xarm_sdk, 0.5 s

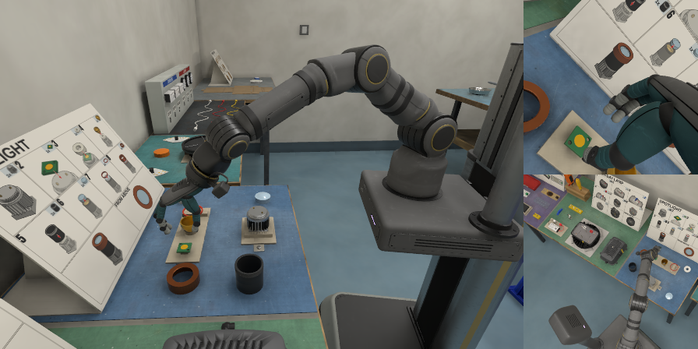R 604 284 894, 0 0 -100, 99 16 0, 42, tips 13 12 104, 18 67 105, 3 67 105. Base. Camera 377 730 1256, 12 -88 -45, -99 -13 0
arm.set_servo_cartesian([604.0, 283.9, 893.6, 180.0, 0.0, 99.5])
arm.set_gripper_position(443)
arm.move_thumb(12.7, 12.0, 104.5)
arm.move_index(17.7, 66.5, 105.2)
arm.move_middle(3.5, 66.6, 104.8)
base.move(0.0, 0.0, 0.0)

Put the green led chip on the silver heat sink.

arm.set_servo_cartesian([603.5, 283.9, 848.7, 180.0, 0.0, 99.5])
arm.set_gripper_position(431)
arm.move_thumb(12.8, 13.9, 104.5)
arm.move_index(17.7, 65.1, 105.2)
arm.move_middle(3.5, 65.7, 104.8)
base.move(-0.1, 0.0, 0.0)
